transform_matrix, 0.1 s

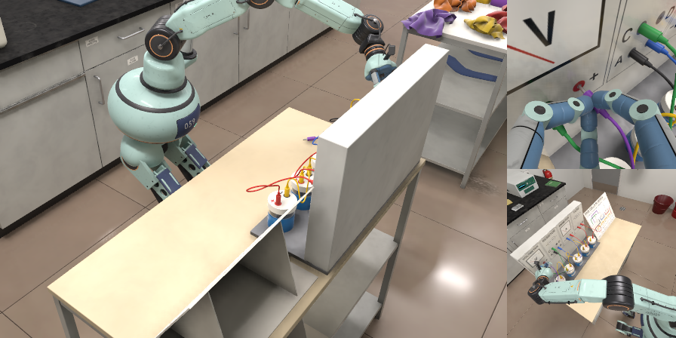R 729 20 222, 57 -66 -49, -82 -41 -40, 2, tips 0 -6 144, 10 3 146, -10 2 146. Base. Camera 994 -1332 984, -36 70 -61, 88 48 2
matrix: -0.060 -0.819 0.571 0.729 -0.627 -0.414 -0.660 0.020 0.776 -0.398 -0.489 0.222; gripper: 0.002; thumb: 0.000 -0.006 0.144; index: 0.010 0.003 0.146; middle: -0.010 0.002 0.146
base: 0.000 0.000 0.000

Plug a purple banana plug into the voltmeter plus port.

matrix: -0.061 -0.819 0.570 0.730 -0.628 -0.413 -0.660 0.021 0.776 -0.398 -0.489 0.222; gripper: 0.000; thumb: 0.000 -0.004 0.143; index: -0.002 0.000 0.140; middle: 0.002 -0.001 0.140
